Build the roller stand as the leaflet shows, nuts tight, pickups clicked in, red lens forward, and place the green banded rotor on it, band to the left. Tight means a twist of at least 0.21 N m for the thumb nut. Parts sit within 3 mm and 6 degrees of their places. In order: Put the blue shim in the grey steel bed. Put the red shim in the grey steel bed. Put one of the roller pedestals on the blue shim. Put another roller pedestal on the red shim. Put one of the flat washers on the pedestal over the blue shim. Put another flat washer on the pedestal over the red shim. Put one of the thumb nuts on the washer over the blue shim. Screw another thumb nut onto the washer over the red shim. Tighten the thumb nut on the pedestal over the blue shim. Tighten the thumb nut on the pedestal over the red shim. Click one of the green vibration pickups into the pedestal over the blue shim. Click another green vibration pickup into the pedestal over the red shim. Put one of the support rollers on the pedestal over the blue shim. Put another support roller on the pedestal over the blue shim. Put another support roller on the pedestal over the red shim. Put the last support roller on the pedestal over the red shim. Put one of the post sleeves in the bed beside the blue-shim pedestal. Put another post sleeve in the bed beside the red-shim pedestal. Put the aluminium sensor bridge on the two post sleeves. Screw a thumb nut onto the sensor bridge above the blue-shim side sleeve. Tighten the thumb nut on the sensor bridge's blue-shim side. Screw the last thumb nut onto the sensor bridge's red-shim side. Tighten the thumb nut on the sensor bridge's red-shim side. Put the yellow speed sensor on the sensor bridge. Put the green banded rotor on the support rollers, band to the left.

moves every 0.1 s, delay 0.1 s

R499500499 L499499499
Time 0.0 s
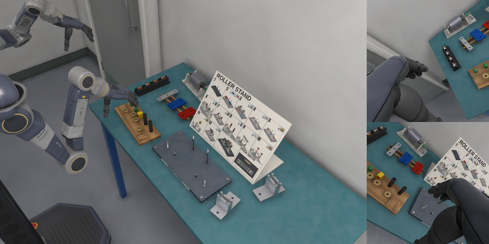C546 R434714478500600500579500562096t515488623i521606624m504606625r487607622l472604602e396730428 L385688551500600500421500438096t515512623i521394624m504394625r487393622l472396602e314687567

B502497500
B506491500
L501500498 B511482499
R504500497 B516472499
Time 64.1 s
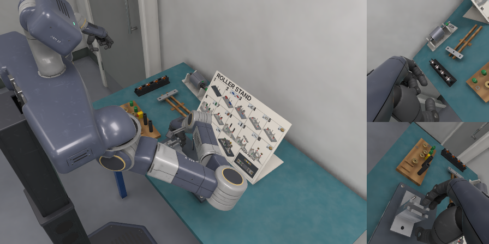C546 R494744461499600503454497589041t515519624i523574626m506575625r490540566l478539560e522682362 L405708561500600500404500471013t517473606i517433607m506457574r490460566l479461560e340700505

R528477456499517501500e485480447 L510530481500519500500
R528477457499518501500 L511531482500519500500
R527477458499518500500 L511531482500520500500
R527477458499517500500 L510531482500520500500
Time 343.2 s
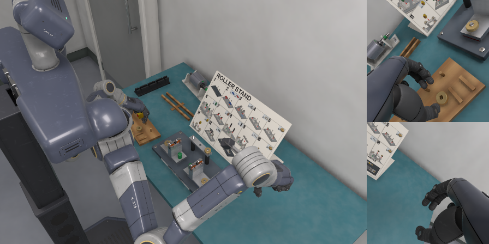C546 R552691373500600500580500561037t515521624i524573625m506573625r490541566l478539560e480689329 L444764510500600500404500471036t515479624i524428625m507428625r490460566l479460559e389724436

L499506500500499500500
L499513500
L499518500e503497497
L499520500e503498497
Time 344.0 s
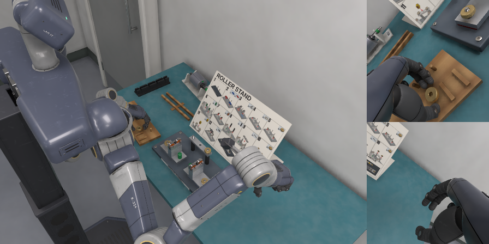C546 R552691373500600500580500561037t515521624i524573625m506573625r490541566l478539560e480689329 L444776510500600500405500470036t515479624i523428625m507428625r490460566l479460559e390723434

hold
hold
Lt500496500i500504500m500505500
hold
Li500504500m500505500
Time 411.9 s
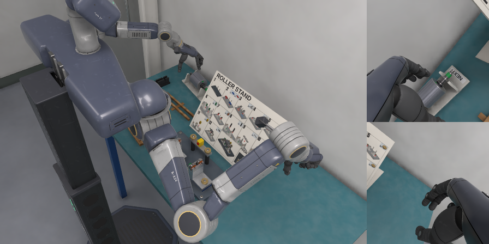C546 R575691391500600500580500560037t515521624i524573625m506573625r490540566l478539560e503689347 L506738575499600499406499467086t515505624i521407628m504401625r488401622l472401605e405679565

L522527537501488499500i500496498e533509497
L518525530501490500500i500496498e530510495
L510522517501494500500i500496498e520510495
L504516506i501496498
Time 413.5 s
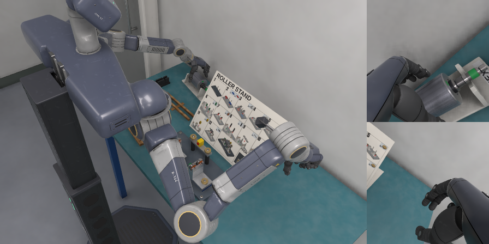C546 R575691390500600500580500560037t515521624i524573625m506573625r490540566l478539560e503689347 L517768590500600500413500451085t515505624i521408628m504401625r488401622l472401605e421692558

L498513500i500496498
Li500496498
L499500499i500499499
L499499499i501492497
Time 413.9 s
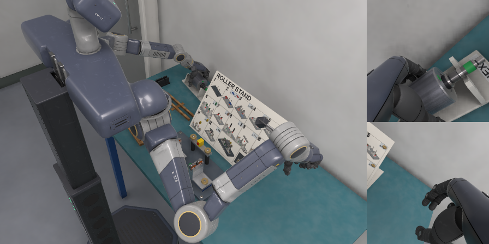C546 R575691390500600500580500560037t515521624i524573625m506573625r490540566l478539560e503689347 L516771590500600500413500451085t515505624i520408628m504401625r488401622l472401605e422693558

Li501491496
Lt500494500i501487497m500505500r500504500l500502501
Li500492498
Lt500495500m500505500r500504500
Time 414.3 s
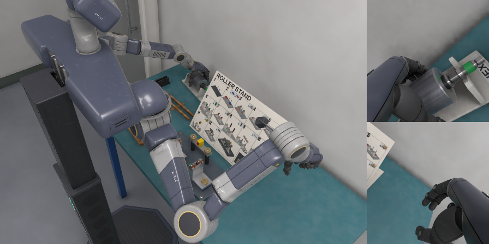C546 R575691390500600500580500560037t515521624i524573625m506573625r490540566l478539560e503689347 L516771590500600500413500451086t515502624i521397625m504404625r488403622l472402606e422693558

Lt500495500m500505500r500504500l500503501
Lt500495500m500505500r500504500l500503501
Lt500495500m500505500r500505500
Lt499495500m500505500r500505500l500507502
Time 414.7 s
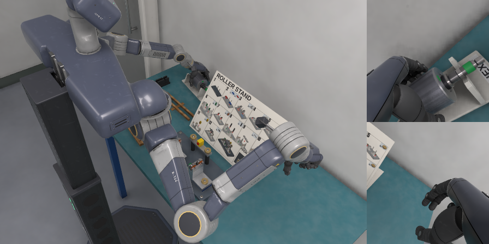C546 R575691390500600500580500560037t515521624i524573625m506573625r490540566l478539560e503689347 L516771590500600500413500451077t516495624i521395625m504410625r488408622l472406607e422693558

Lt499495500m500505500r500505500l500511502
Lt500496500m500505500r500505500
Lt500501500i500503501m499500500r499500500
Lt501484499i500511503m500504499r499498500l500494500
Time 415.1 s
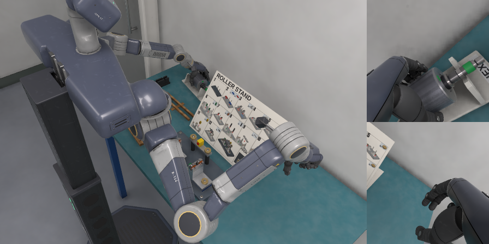C546 R575691390500600500580500560037t515521624i524573625m506573625r490540566l478539560e503689347 L517771590500600500413500451072t515493624i521396625m504415625r488414622l472416609e422693558

Lt502466494i499520504m500508499
Lt504453487i499526503m501513498
Li499520501m500515497l501502501
Lt503456486i500518499m500520496r501508500
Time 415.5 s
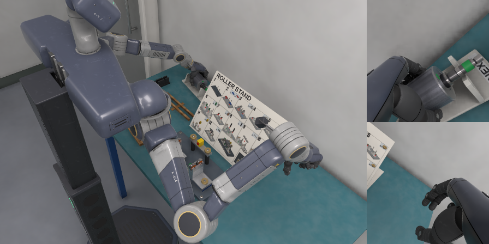C546 R575691390500600500580500560037t515521624i524573625m506573625r490540566l478539560e503689347 L516772590499600500413500451060t515487624i521411628m504413625r487411622l472410609e422693558

hold
Li500515499r501508500
Lt503455485i500512499l500501500
hold
L501496501
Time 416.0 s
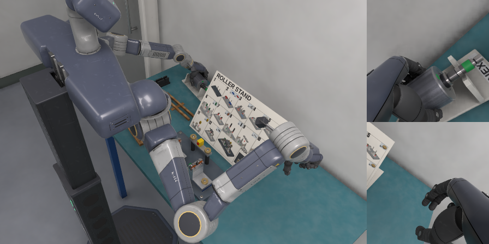C546 R575691390500600500580500560037t515521624i524573625m506573625r490540566l478539560e503689347 L516772590499600500413499451058t515487625i521414627m504414625r488413622l473412609e422693558

L501492501l500502500
L501487501
L501482501
L501477500t503455485i500516500m501517497r500506499
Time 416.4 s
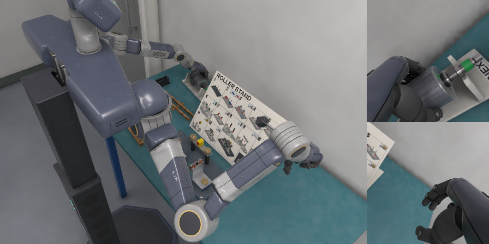C546 R576691391499600500580500560037t515521624i524573625m506573625r490540566l478539560e503689347 L516771590499600500413499451058t517486625i520413627m503414625r487413622l473413609e421693558

L500475499
L499472499
hold
hold
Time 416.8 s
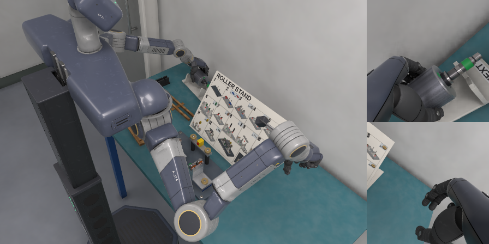C546 R575691391500600500580500560037t515521624i524573625m506573625r490540566l478539560e503689347 L516764590499600500413500451058t518486625i521413627m504413625r487413621l473413609e420690560

L499494498
hold
L498487497500501499500
L496478494500503499500
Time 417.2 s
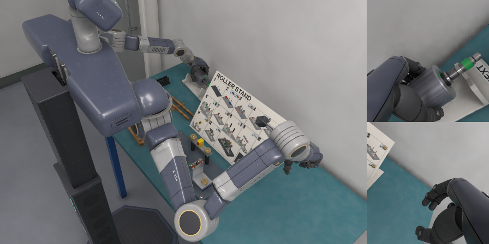C546 R576691391500600500580500560037t515521624i524573625m506573625r490540566l478539560e503689347 L516764590499600500413499452058t518486625i521412627m504413625r487413621l473413609e419690560

L493466490501506499500e490486508
L490455484501509499500e483483509
L488452479500513499500e480483508
L488456475500516499500e483484507
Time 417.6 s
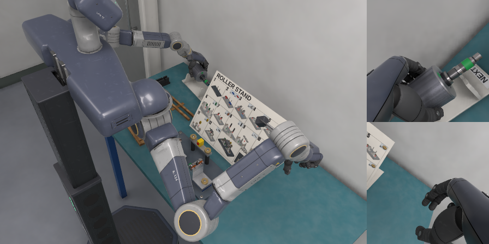C546 R575691391500600500580500560037t515521624i524573625m506573625r490540566l478539560e502689347 L513750585500600500407500464058t518486625i521412627m504413625r487413621l473413609e411685563

L488466472500518500500e485489504
L490477470500519500500e490494502
L491485470500520500500e492496501
L491490469499520500500e494502499
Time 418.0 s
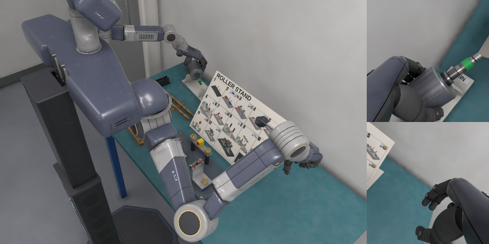C546 R575691391500600500580500560037t515521624i524573625m506573625r490540566l478539560e503689347 L509742573500600501400500491058t518486625i521412627m504413625r487413621l473413609e405682564

L491492469499519500500e495503499
L491492470499519499500e497503499
L490492470500519499500e498502499
L491492470500519499500e500502499
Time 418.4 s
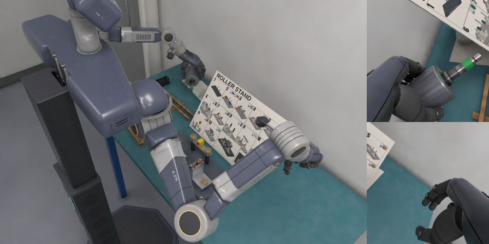C546 R576691391500600500580500560037t515521624i524573625m506573625r490540566l478539560e503689347 L505742560500600501402500520058t518486625i521412627m504413625r487413621l473413609e402684563

L491493469500519500500e502503499
L491492470499519500500e503503499
L491492470499519500500e504501500
L491492470500519500500e505501500
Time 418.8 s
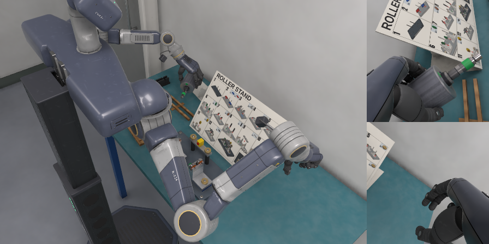C546 R576691391500600500580500560037t515521624i524573625m506573625r490540566l478539560e503689347 L502742548500600501412500548058t518486625i521412627m504413626r487413621l473413609e402686562

L491493469500519500500e507501500
L492492469499519499500e509499501
L492493470499519500500e511499501
L493493470500519500500e513499501
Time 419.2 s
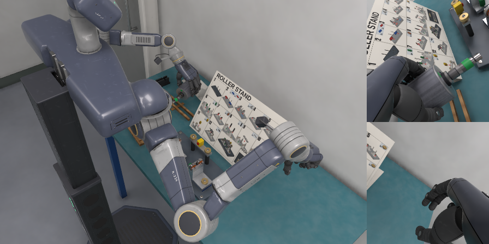C546 R575691391500600500580500560037t515521624i524573625m506573625r490540566l478539560e503689347 L498742535500600501430500571058t518486625i521412627m504413626r487413621l473413609e405687562

L494493470500519500500e515498501
L494492470499519500500e517499500
L495492470499519500500e519498500
L496493469500519500500e521499499
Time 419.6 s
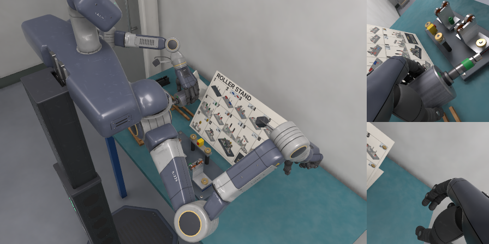C546 R576691391500600500580500560037t515521624i524573625m506573625r490540566l478539560e503689347 L496742520500600500456500590058t518486625i521412627m504413626r487413621l473413609e412687562

L496493470500519500500e523498499
L496492470499519500500e524498498
L497493470499519500500e526497497
L498493470499519500500e528497495
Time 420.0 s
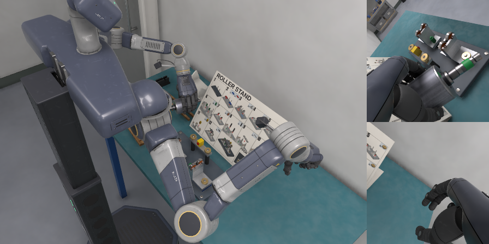C546 R576691391500600500580500560037t515521624i524573625m506573625r490540566l478539560e503689347 L496742509500600500480500598058t518486625i521412627m504413626r487413621l473413609e422687561

L498493470500519500500e529497494
L498492470500519500500e530497492
L498493470500519500500e532496490
L499493470499519500500e531496489
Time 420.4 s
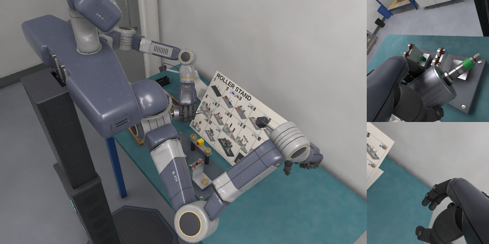C546 R576691391500600500580500560037t515521624i524573625m506573625r490540566l478539560e503689347 L496742496500600501510499600058t518486625i521412627m504413626r487413621l473413609e434687557

L499493470499519500500e532495487
L499492470500519500500e532496484
L498493470500519500500e532496482
L498493470499519500500e532495480
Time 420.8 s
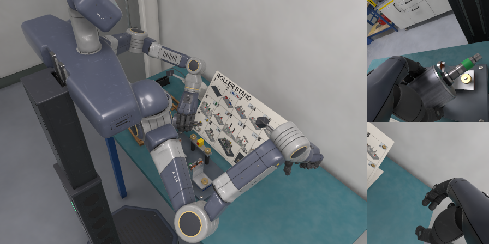C546 R576691390500600500580500560037t515521624i524573625m506573625r490540566l478539560e503689347 L496742481500600500541500591058t518486625i521412627m504413626r487413621l473413609e448686550

L499493470500519500500e531495478
L499492470500519500500e530494476
L499493470500519500500e530494473
L500493470500519500500e528494471
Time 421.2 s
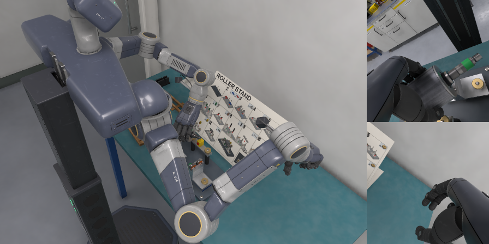C546 R576691390500600500580500560037t515521624i524573625m506573625r490540566l478539560e503689347 L496742468500600501566500575058t518486625i521412627m504413626r487413621l473413609e461684539

L502494470500519500500e528494467
L504496471500518500500e527493464
L505501476500515500500e521496467
L502509487499508499500e511502479
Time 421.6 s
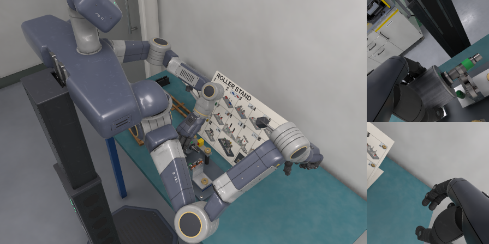C546 R576691390500600500580500560037t515521624i524573625m506573625r490540566l478539560e503689347 L499743457500600501581500558058t518486625i521412627m504413626r487413621l473413609e471683525

L499510497500503499500e503504491
L497503502e502502496
Le502498499
hold
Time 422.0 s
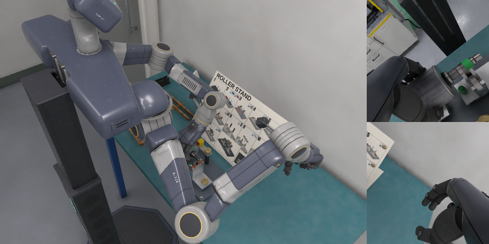C546 R576691391500600500580500560037t515521624i524573625m506573625r490540566l478539560e503689347 L499748457500600501583499556059t518486625i521412627m504413626r487413621l473413609e472685523

hold
hold
hold
L498493499
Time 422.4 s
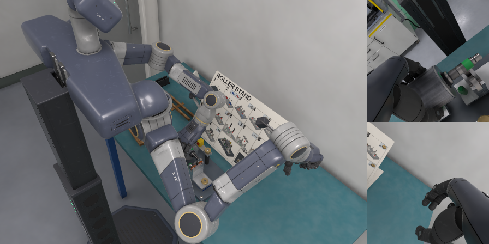C546 R576691390500600500580500560037t515521624i524573625m506573625r490540566l478539560e503689347 L499748457501600501583499556059t518486625i521412627m504413626r487413621l473413609e472685523

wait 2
L498492500
hold
L498493500
L498496501501500502500
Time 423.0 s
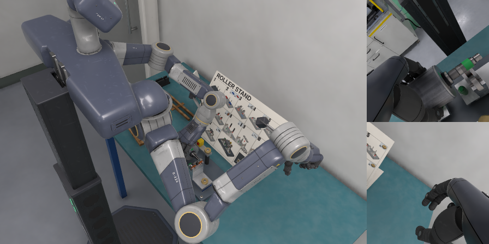C546 R576691390500600500580500560037t515521624i524573625m506573625r490540566l478539560e503689347 L499748456501600501583499556059t518486625i521412627m504413626r487413621l473413609e472685523

L497500502502501504500
L497503502e504500492
L498505501e502502495
L498505500500500500500e501503496
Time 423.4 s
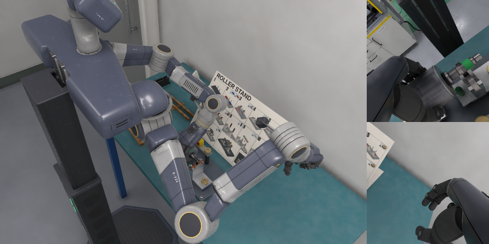C546 R576691390500600500580500560037t515521624i524573625m506573625r490540566l478539560e503689347 L499752457497600503583501555059t518486625i521412627m504413626r487413621l473413609e472686520

L498504500e501502496
L498500500e502500496
Le502498498
hold
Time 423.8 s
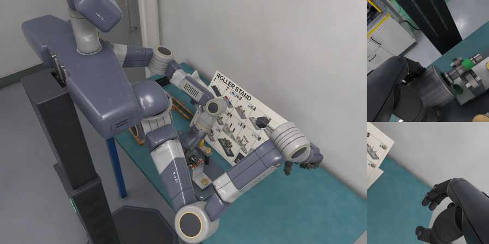C546 R576691390500600500580500560037t515521624i524573625m506573625r490540566l478539560e503689347 L499755457497600503583501555059t518486625i521412627m504413626r487413621l473413609e472688519

hold
hold
hold
L498499500t501464490i500514500m500514498
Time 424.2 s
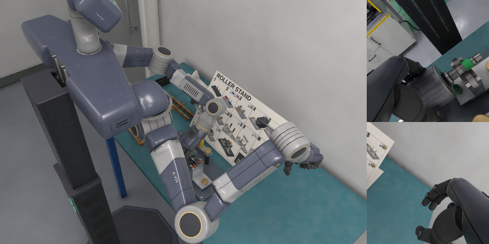C546 R576691390500600500580500560037t515521624i524573625m506573625r490540566l478539560e503689347 L499755457497600503583501555059t518486625i521412627m504413626r487413621l473413609e472688519

Lt500485498i500505500m500506499r500502500
Lt500501500i500499500m500499500r500499500l500499500
Lt500502500i500498500m500498500r500498500l501500500
Lt500502500i500498501m500497500r500496500l500497500
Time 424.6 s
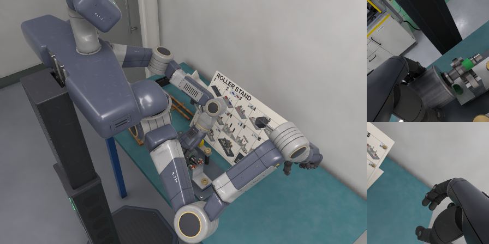C546 R575691390500600500580500560037t515521624i524573625m506573625r490540566l478539560e503689347 L498755457497600503583501555063t518489625i521410627m504412626r487412621l473413609e472688519

Lt500503500m500496500r500495500l500496499
Lt498513499i500491499m500492500r500492500l499492498
Lt497513499i500487497m500495500r500496500l500495498
Lt498507500i500488497m500499500r500499500l499495498
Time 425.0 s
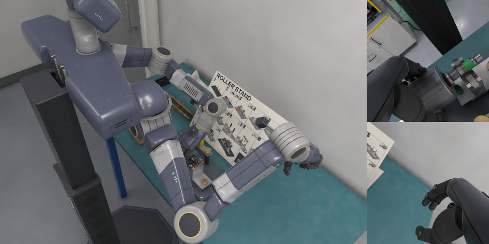C546 R575691390500600500580500560037t515521624i524573625m506573625r490540566l478539560e503689347 L498755457497600503583501555082t517500624i521401626m503405626r487405621l473407608e472688519

Lt498501500
Lt499498500i500499500
L497499500i500503501r500501500
L496498499i500505501
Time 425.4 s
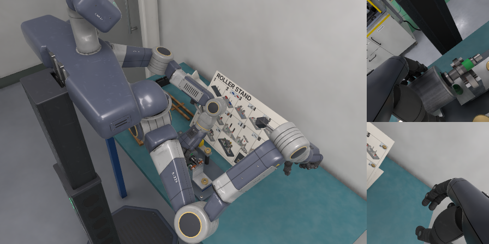C546 R576691390500600500580500560037t515521624i524573625m506573625r490540566l478539560e503689347 L498755457497600503583501555083t515500624i521398625m503406626r487406621l473408608e472688519

L497491499i500503500
L498482500i500504499e503490503
L499475500i500504499e504486504
L498470500e503486505
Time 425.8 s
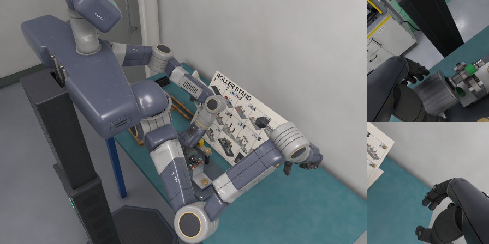C546 R575691390500600500580500560037t515521624i524573625m506573625r490540566l478539560e503689347 L498748457497600503583501555080t515500624i521405626m503406626r487406621l473408608e473684521

L494466501e501487508
L489463502e500485511
L479461503e496485517
L469460505e492487521
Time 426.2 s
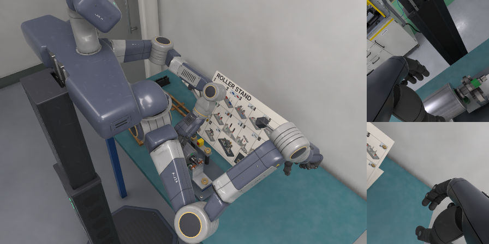C546 R576691390500600500580500560037t515521624i524573625m506573625r490540566l478539560e503689347 L493733457497600503583501555079t515500624i521407626m503406626r487406621l473408608e472678526

L464461506e490488522
L465463505e491488519
L472471504
L481480503
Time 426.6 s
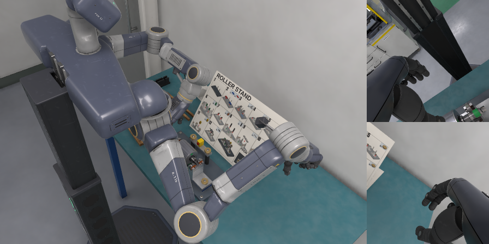C546 R575691390500600500580500560037t515521624i524573625m506573625r490540566l478539560e503689347 L479717460497600503583500555079t515500624i521407626m503406626r487406621l473408608e468673535

L490490501
L496496500
L498499500
hold
hold
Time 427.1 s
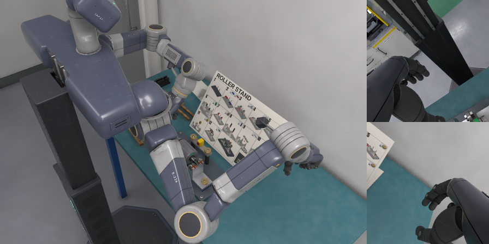C546 R575691390500600500580500560037t515521624i524573625m506573625r490540566l478539560e503689347 L477715460497600503583501555079t515500624i521407626m503406626r487406621l473408608e467672536

hold
L498500501
hold
L499500501
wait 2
L498500500
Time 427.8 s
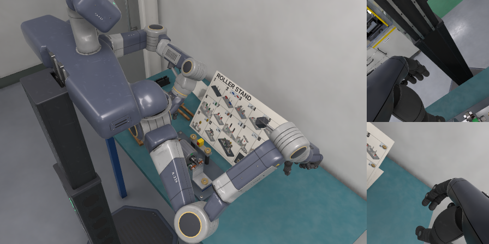C546 R575691390500600500580500560037t515521624i524573625m506573625r490540566l478539560e503689347 L478715460497600503583501555079t515500624i521407626m503406626r487406621l473408608e467673536

hold
hold
hold
hold
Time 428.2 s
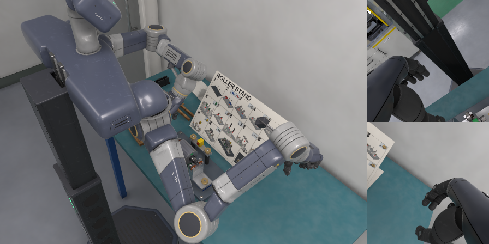C546 R575691390500600500580500560037t515521624i524573625m506573625r490540566l478539560e503689347 L477715460497600503583501555079t515500624i521407626m503406626r487406621l473408608e467673536

hold
hold
hold
hold
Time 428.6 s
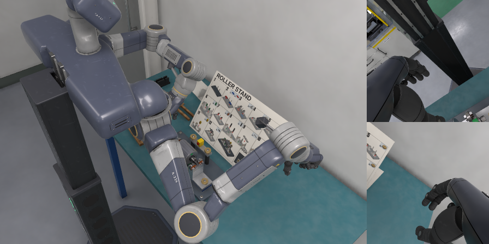C546 R575691390500600500580500560037t515521624i524573625m506573625r490540566l478539560e503689347 L477715460497600503583501555079t515500624i521407626m503406626r487406621l473408608e467673536

done
